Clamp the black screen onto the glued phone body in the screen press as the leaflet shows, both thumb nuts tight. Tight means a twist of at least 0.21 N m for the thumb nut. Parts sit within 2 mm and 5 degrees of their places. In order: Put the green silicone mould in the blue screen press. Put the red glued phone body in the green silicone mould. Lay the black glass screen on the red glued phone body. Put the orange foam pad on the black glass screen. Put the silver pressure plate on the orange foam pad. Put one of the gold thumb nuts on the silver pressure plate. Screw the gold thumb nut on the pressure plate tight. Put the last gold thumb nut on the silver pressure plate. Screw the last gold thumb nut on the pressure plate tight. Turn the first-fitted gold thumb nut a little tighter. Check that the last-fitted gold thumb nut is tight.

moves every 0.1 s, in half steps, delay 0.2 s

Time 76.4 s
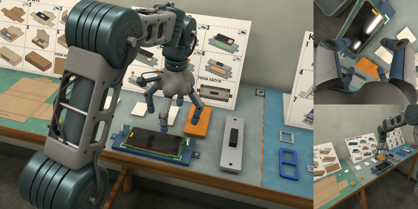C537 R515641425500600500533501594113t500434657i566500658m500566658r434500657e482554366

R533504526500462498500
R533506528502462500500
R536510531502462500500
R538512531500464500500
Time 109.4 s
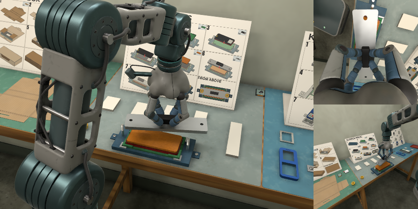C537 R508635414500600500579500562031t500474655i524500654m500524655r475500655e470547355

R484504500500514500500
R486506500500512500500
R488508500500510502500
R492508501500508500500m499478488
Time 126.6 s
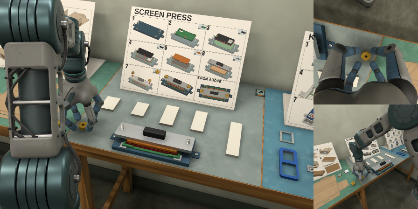C537 R446658433500600500435500576036t500471656i526500655m500526655r473500655e449553372

R500504500t500496502i507500503m500507503r494500503
R500504500i508500503
Ri509500503r492500503
Ri504500501
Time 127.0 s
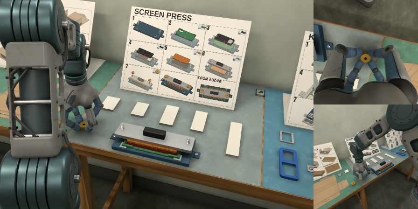C537 R446659433500600500435500576039t500470657i528500656m500528656r473500656e450553373

hold
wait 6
Rt500511500i489500500m500490500r510500500
Rt500503499i496500499m500496499r504500499
Rt500507497i489500496m500488496r511500496
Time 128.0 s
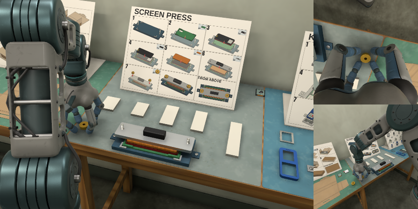C537 R446659433500600500435500576041t500470658i530500658m500530658r470500657e450553373

Rt500511495i482500492m500482492r518500492
Rt500513495i482500492m500482492r518500492
Rt500495502i504500502m500505502r496500502
R500500500t500499500i498500499m500498499r502500499
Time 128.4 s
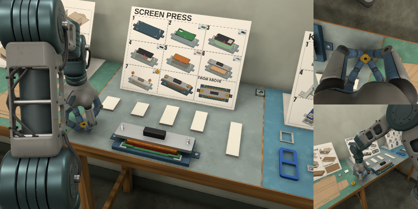C537 R446659433500600500435500576022t500478655i521500655m500520655r479500655e450553373

Rt500504498i491500496m500491496r509500496
Rt500508496i486500493m500486493r514500493
Ri487500494m500487494r513500494
hold
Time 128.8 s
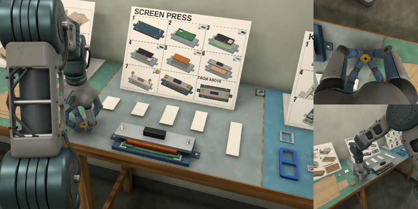C537 R446659433500600500435500576023t500478655i521500655m500520655r479500655e450553373

hold
hold
Rt500506498
hold
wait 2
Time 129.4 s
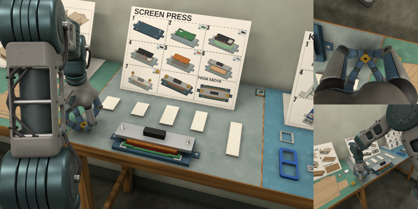C537 R446659433500600500435500576023t500478655i521500655m500520655r479500655e450553373

R500498500
R500496500
R500494500
R500494500
R500492500
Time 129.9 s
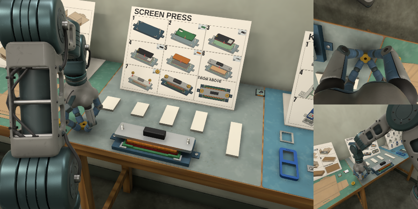C537 R446658433500600500435500576023t500478655i521500655m500520655r479500655e450553373

R500488500
R500488498
R500488498
hold
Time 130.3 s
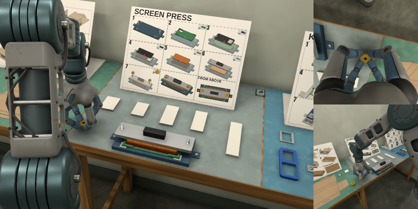C537 R446656433500600500435500576023t500478655i521500655m500520655r479500655e450553372

hold
hold
hold
hold
hold
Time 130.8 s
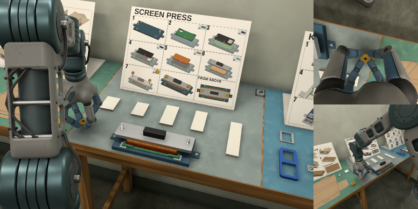C537 R446655433500600500435500576023t500478655i521500655m500520655r479500655e450552371

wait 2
R502484498500486500500
R504468499500472500500
R508462497500468500500
R511468495500468500500
R513470496500466500500
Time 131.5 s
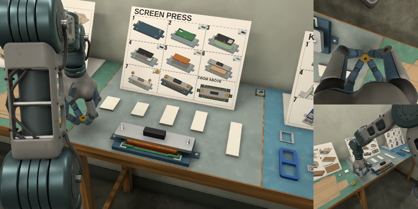C537 R447650432500600500423500564023t500478655i521500655m500520655r479500655e451551369

R513470496500464500500
R517472494500464500500
R521474491498464500500
R526474489500464500500
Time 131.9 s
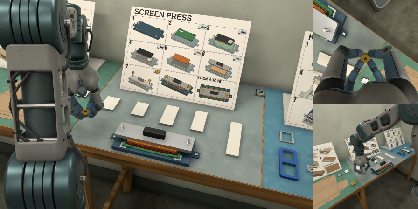C537 R449644431500600500409500542023t500478655i521500655m500520655r479500655e453549365

R530476488500462500500
R532480486500462500500
R534482488498462500500
R534486488498462500500
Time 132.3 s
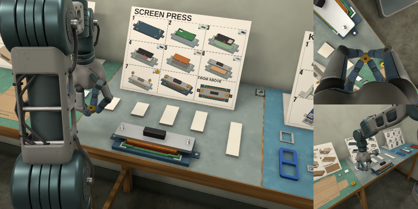C537 R456639429500600500401500515023t500478655i521500655m500520655r479500655e458548361

R534490488500462500500
R528494489500468500500
R521496493500476500500
R519496494500480500500
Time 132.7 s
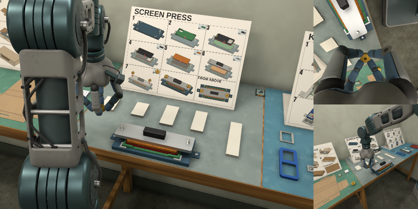C537 R462637426500600500401500488023t500478655i521500655m500520655r479500655e462547358

R519496492500480500500
R519498490500480500500
R519498492500480500500
R519496492500480500500
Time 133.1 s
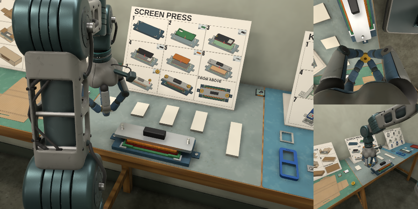C537 R467636425500600500404500473023t500478655i521500655m500520655r479500655e464547357

R521496493500480500500
R523498493500474500500
R525500491500466500500
R523500491500464500500
